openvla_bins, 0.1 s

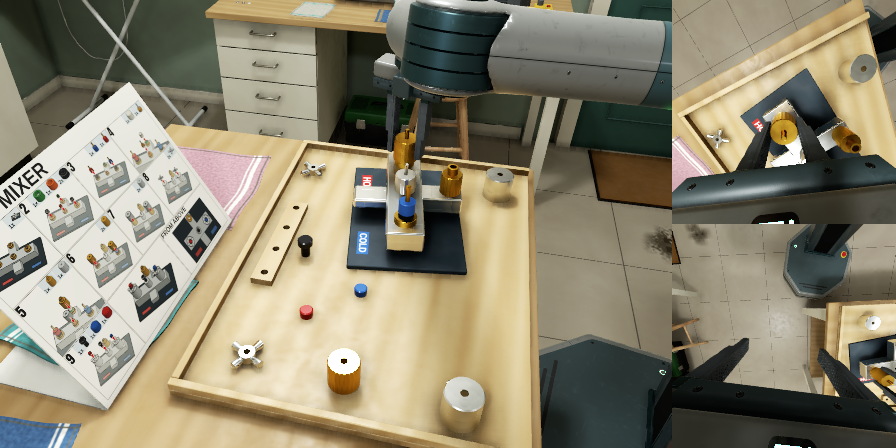R 380 -442 1227, 0 78 62, -42 57 -71, 128. L 131 -144 1105, 0 78 63, 85 33 -41, 45. Base. Camera 687, 0 -78 -63

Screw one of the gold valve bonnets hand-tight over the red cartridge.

128 128 128 128 128 128 255 128 128 128 128 128 128 71 128 128 128
